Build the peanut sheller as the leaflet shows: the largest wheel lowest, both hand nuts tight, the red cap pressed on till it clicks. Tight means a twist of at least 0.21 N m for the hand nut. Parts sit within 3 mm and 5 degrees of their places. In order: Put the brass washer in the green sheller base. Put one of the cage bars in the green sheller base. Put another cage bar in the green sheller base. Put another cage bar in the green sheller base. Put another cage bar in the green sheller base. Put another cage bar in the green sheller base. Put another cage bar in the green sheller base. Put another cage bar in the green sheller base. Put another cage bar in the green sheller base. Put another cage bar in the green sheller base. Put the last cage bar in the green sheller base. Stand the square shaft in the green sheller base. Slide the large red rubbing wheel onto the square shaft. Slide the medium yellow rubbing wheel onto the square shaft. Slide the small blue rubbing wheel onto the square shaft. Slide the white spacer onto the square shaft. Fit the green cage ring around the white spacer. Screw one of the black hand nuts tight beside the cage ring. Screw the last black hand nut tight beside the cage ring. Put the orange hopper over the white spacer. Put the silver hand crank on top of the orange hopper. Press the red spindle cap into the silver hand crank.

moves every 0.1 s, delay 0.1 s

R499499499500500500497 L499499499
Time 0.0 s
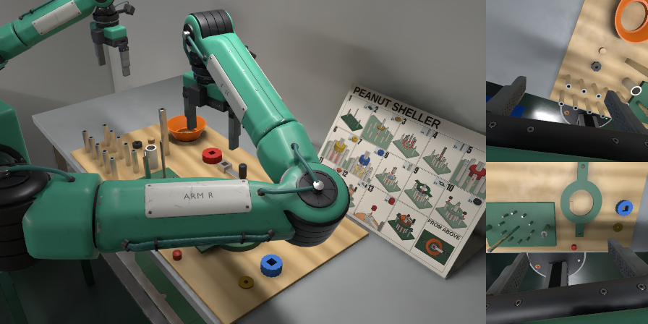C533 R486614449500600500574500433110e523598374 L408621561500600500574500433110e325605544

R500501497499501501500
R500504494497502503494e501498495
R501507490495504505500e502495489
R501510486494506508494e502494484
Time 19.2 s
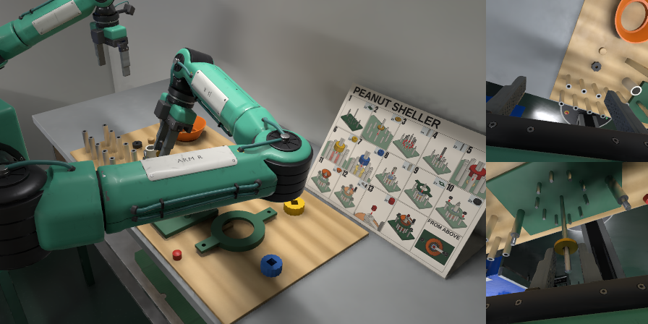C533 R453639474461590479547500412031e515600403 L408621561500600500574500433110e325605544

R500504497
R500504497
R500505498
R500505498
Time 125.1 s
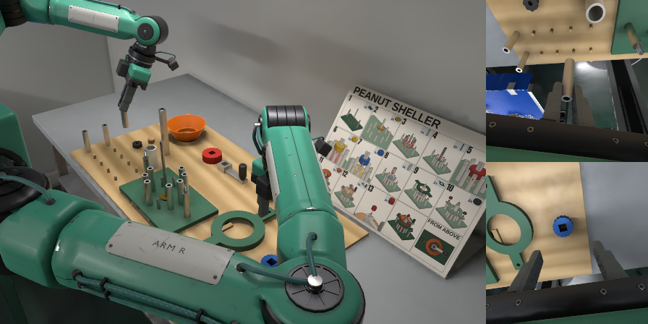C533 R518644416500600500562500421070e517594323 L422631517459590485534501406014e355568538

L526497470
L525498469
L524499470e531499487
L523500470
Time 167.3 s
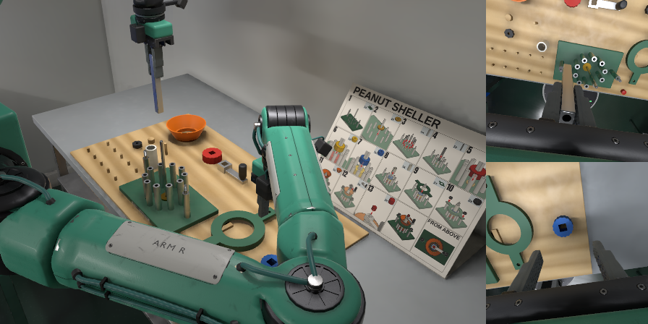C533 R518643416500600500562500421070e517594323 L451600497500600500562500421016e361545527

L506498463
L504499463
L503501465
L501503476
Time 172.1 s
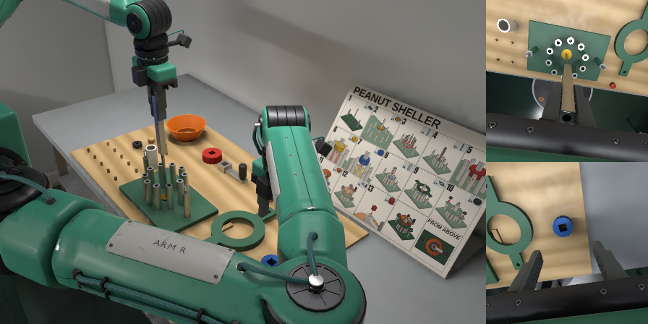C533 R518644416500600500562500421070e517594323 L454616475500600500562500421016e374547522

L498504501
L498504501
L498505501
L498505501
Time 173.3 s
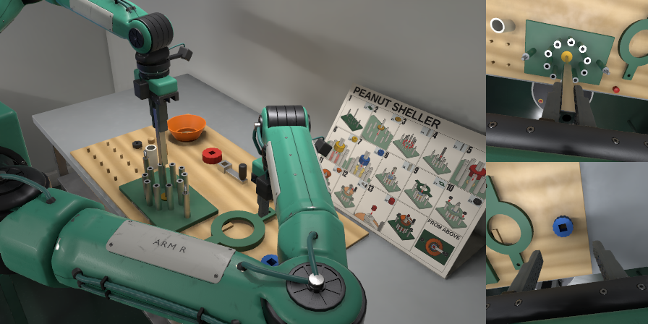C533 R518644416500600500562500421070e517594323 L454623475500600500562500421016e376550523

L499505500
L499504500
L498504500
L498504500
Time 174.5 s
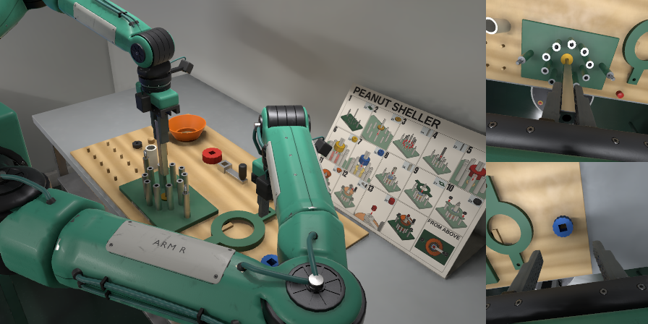C533 R518644416500600500562500421070e517594323 L454631475500600500562500421016e378552523

L498505500
L498505500
L498504499
L499504499
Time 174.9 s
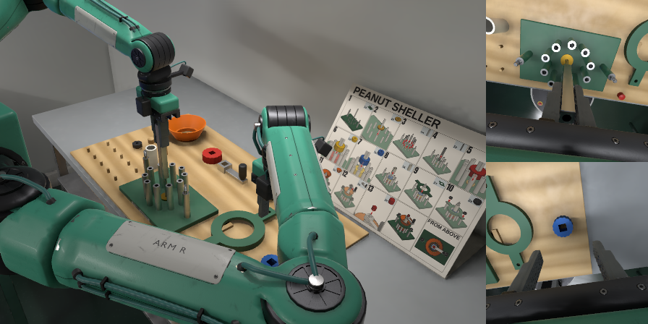C533 R518644416500600500562500421070e517594323 L454633475500600500562500421016e378554524

L499504500
L498505500
L498505500
L499505500
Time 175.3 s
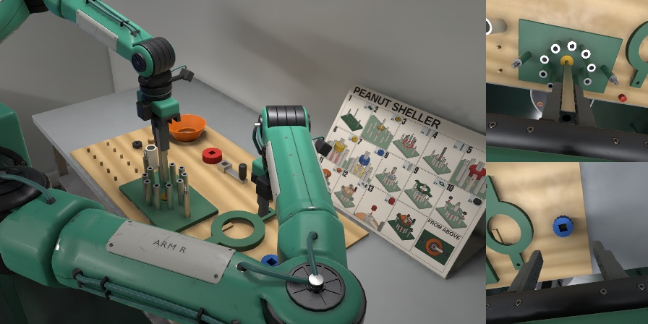C533 R518644416500600500562500421070e517594323 L454635475500600500562500421016e379555524

L499504500
L499504500
L498504500
L498504500
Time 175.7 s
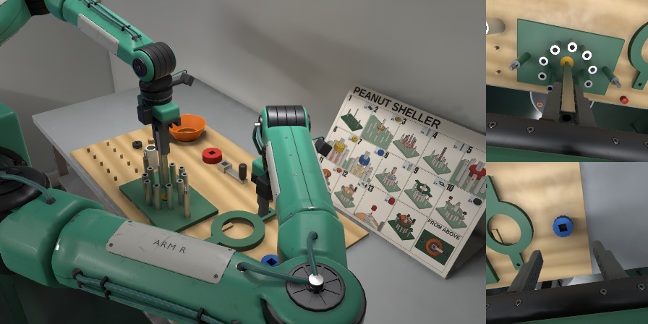C533 R518644416500600500562500421070e517594323 L454638475500600500562500421016e380557524

L499504500
L498504500e502501499
L498504500
L498504500
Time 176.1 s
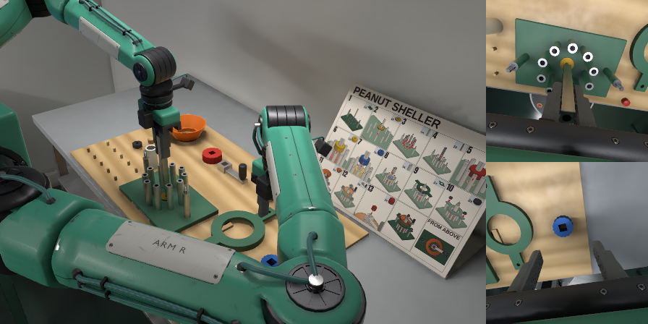C533 R518644416500600500562500421070e517594323 L454641475500600500562500421016e380557524

L498505500
L498505500
L498505500
L499504499
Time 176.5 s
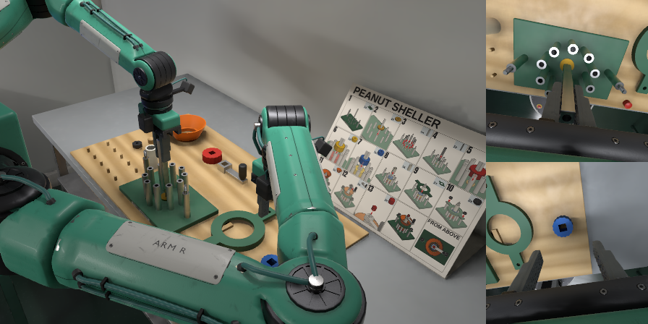C533 R518644416500600500562500421070e517594323 L454643475500600500562500421016e381558524

L499504499
L499504499
L498503500
L498501500
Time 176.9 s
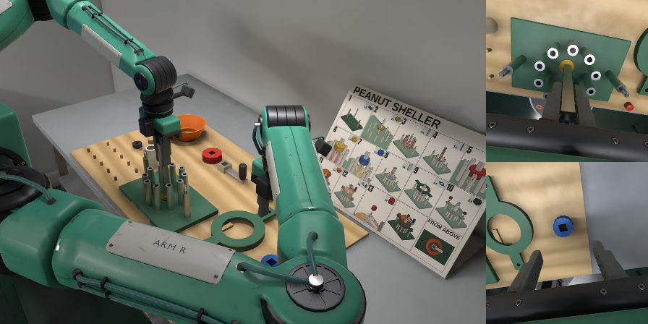C533 R518644416500600500562500421070e517594323 L454646475500600500562500421016e381560524

L498500500
L498500500
L498500500
L498500500
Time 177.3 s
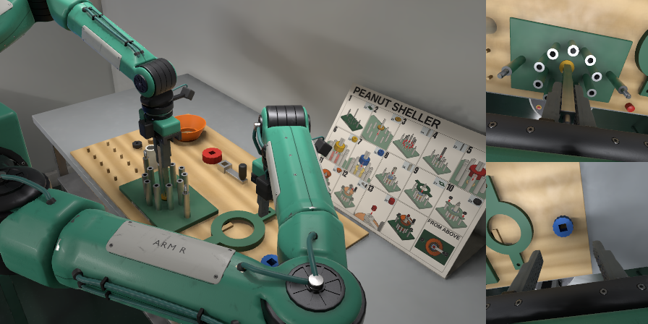C533 R518644416500600500562500421070e517594323 L454647475500600500562500421016e382560525

L499500500
L499501500
hold
L499499500
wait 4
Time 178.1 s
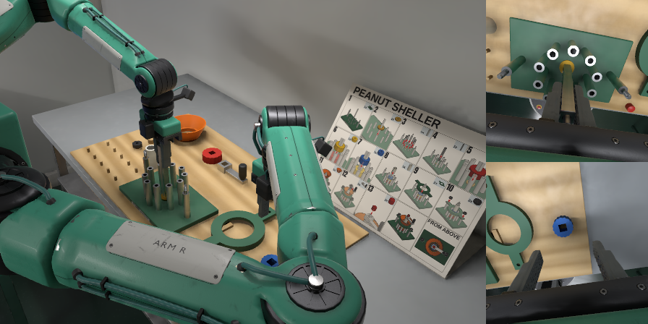C533 R518644416500600500562500421070e517594323 L454647475500600500562500421016e382561525

hold
L498499500500500500516
hold
L498499500500500499500
hold
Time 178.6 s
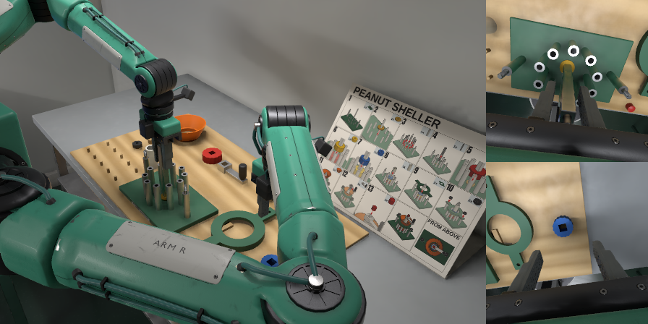C533 R518644416500600500562500421070e517594323 L454647475499600500562500421032e382561525

hold
L499492500
L500482499
L499470499
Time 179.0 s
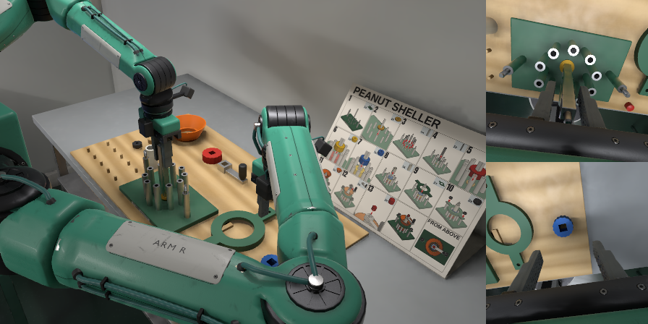C533 R518644416500600500562500421070e517594323 L454645475500600500562500421032e381560525

L498462500500500500504
L500462505500499500500e492484497
L503469512500498500513
L508482521500497500500
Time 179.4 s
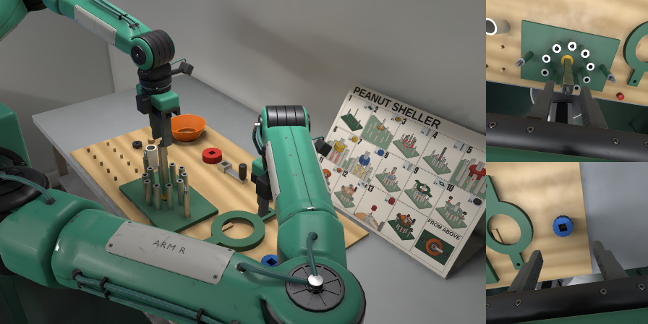C533 R518643416500600500562500421070e517594323 L455630476500600500562500422046e378554524

L513495530500495500514
L517504537500493500500e503510503
L519508539500493500509
L519509537500494500500
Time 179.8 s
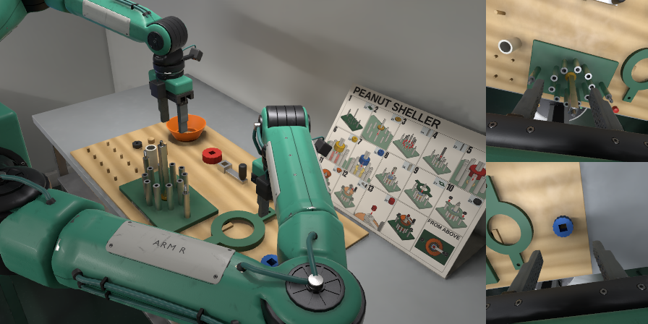C533 R518644416500600500562500421070e517594323 L461628490500600500569500427072e376555525

L518512534501495500500e510514501
L517517533501496499500
L515523532
L514528531
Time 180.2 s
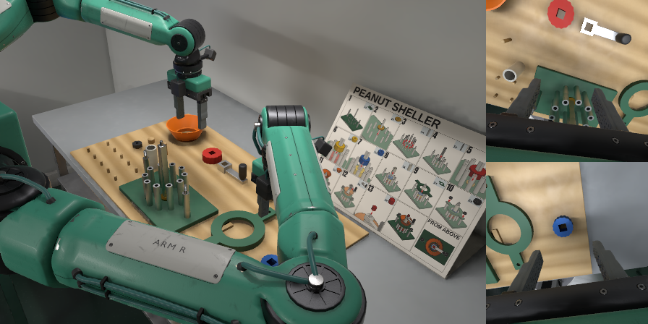C533 R518644416500600500562500421070e517594323 L470635505500600500573500432072e380561526

L514530531e514523499
L514530530
L513528530
L510529527
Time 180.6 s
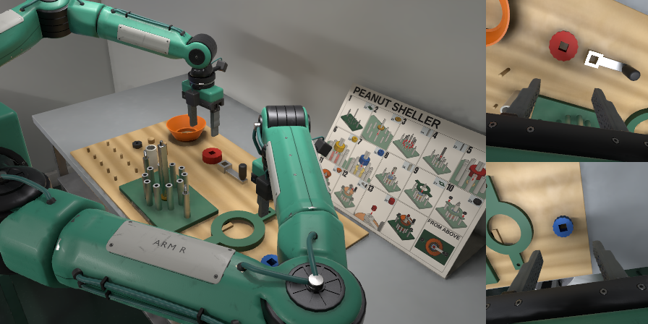C533 R518644416500600500562500421070e517594323 L477648518500600500573500432072e385571526

L508532522
L505531513e512521496
L501525505
L499516500
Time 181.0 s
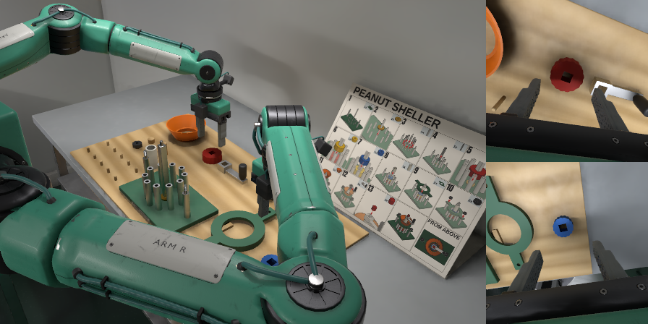C533 R518643416500600500562500421070e517594323 L480660526500600500573500432072e389581526

L498510499
L499506499
L499504499500500500500
L499503499
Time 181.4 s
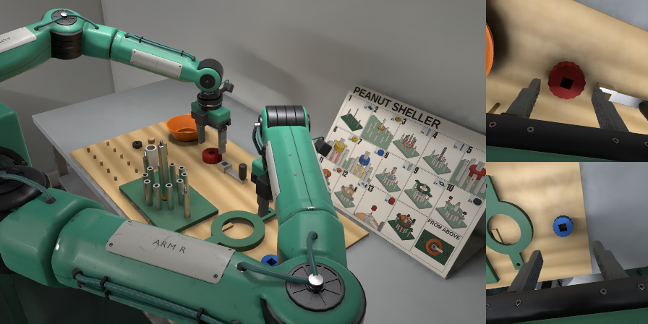C533 R518643416500600500562500421070e517594323 L480666526500600500573500432072e390584525

L498504500
L498503500
hold
hold
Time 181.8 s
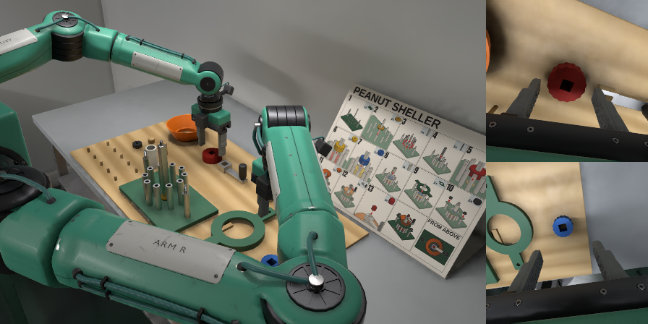C533 R518644416500600500562500421070e517594323 L480668526500600500573500432072e390585525

hold
hold
L499499499
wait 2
L499501500500500500496
L499503500
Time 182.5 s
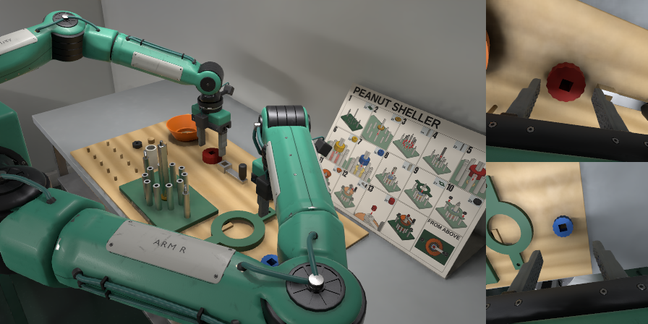C533 R518644416500600500562500421070e517594323 L480668526500600500573500432072e390585525

L498504500
L498504501
L498504501
L498504500
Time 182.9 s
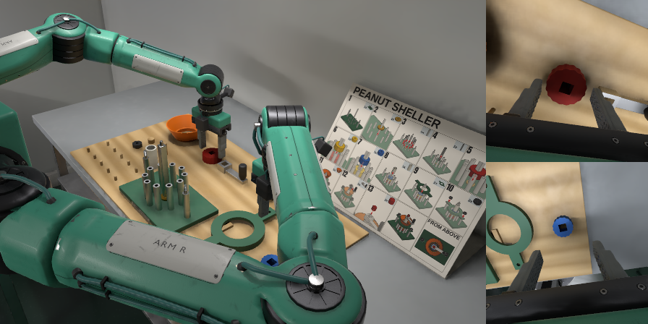C533 R518644416500600500562500421070e517594323 L480670526500600500573500432068e391587525

L498503500500501500503
L498502500
L499502500500500500497
L499502500
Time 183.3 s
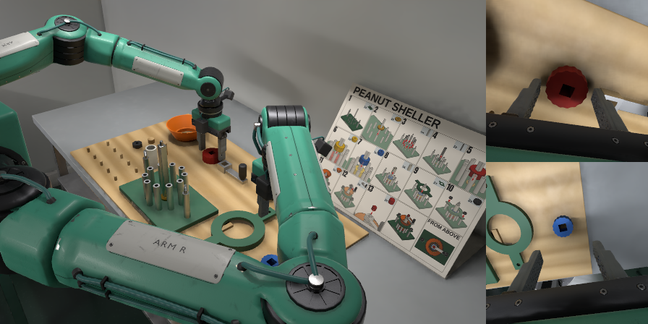C533 R518644416500600500562500421070e517594323 L480672526500600500573500431071e391588525

L499502500
L498502500
hold
hold
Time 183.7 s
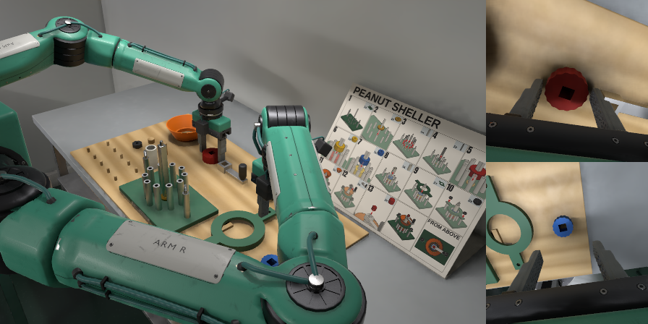C533 R518644416500600500562500421070e517594323 L480673526500600500573500432066e391589525

L499499500500500500494
hold
L499499499500500500494
L498499499
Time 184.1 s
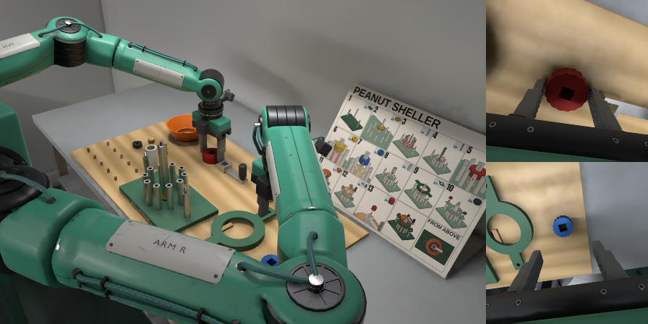C533 R518644416500600500562500421070e517594323 L480673526500600500573500432057e391589525

L498499499500500499494
hold
L498499500500500500500
hold
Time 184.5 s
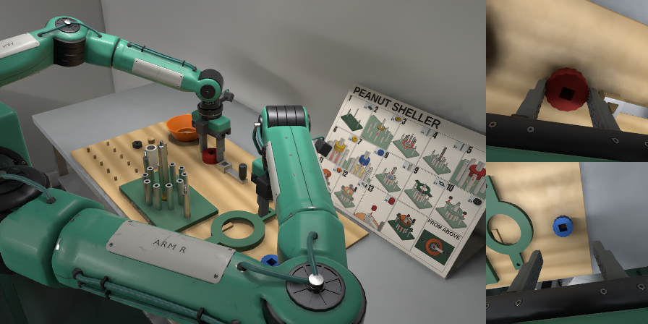C533 R518644416500600500562500421070e517594323 L480673526500600500573500432057e391589525

L499499500
hold
hold
L499491500e502495498
L499482500
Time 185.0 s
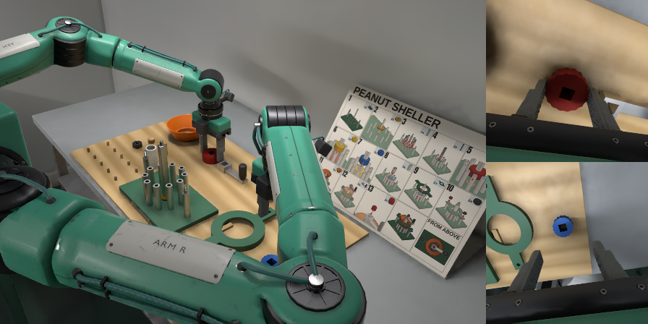C533 R518644416500600500562500421070e517594323 L480673526500600500573500432057e391589525

L499471500
L498464499
L496462497e496479499
L494464494
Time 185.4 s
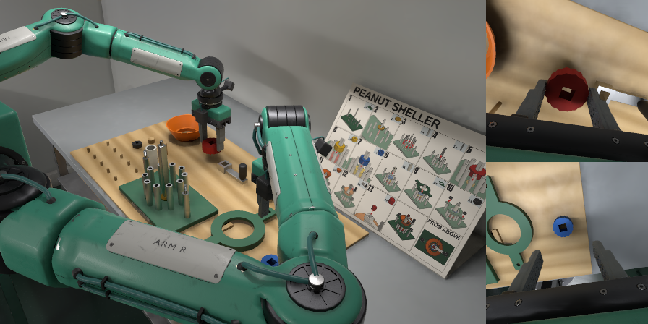C533 R518644416500600500562500421070e517594323 L480664526500600500573500432057e389583526

L493467489
L491469485500499500500
L489471480
L488472476500499500500e493480499
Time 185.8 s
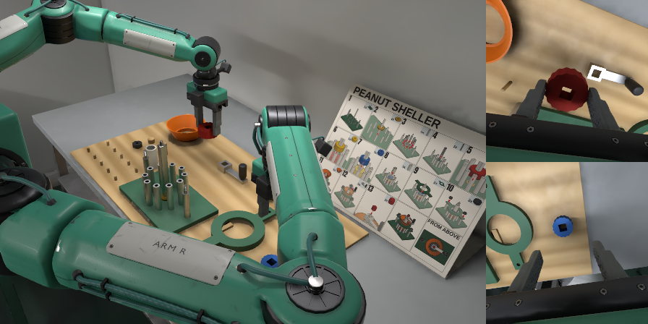C533 R518643416500600500562500421070e517594323 L478650522500600500573500432057e386573526

L487472475
L486472475500499500500
L485472477
L485473477499499501500e493482497
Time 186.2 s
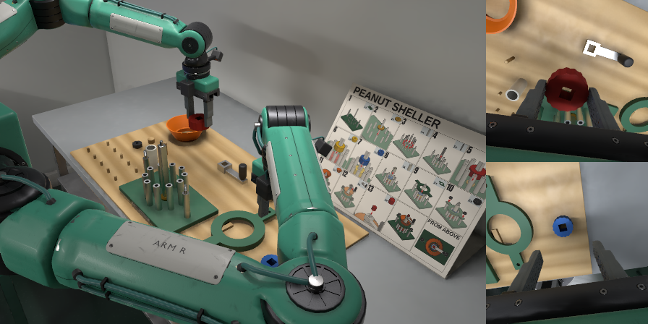C533 R518644416500600500562500421070e517594323 L473637511500600501574500433057e381564526

L484476476
L484481473500499500500
L484487471
L484492470e497490497
